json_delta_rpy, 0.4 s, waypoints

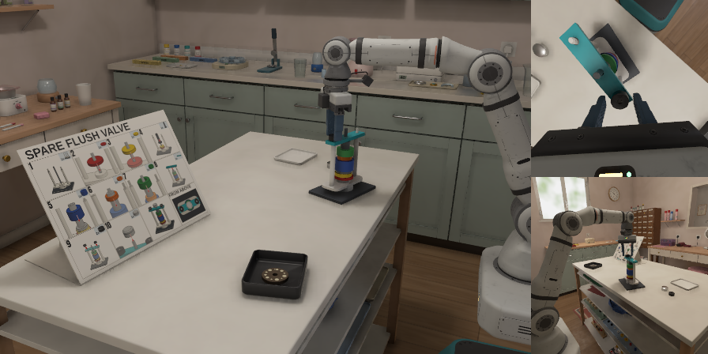R 597 40 188, 0 -1 -100, -59 80 -1, 45. Base. Camera 261 1426 597, 34 -87 -35, -93 -36 0

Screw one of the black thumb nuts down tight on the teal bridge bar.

{"arm": {"position": {"x": 0.0, "y": 0.1, "z": 0.1}, "rotation": {"roll": 0.0, "pitch": 0.0, "yaw": -0.1}, "grip": 0.36}}
